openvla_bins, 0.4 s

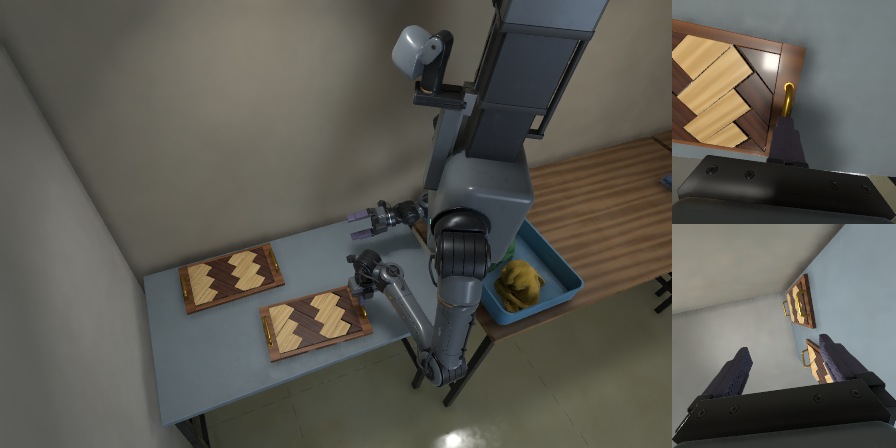R 59 13 1504, -97 26 0, 16 62 76, 94. L 86 259 1428, -4 66 75, 95 -21 24, 0. Camera 1305, 4 -66 -75

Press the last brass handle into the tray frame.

128 128 128 128 128 128 254 135 121 103 129 128 128 109
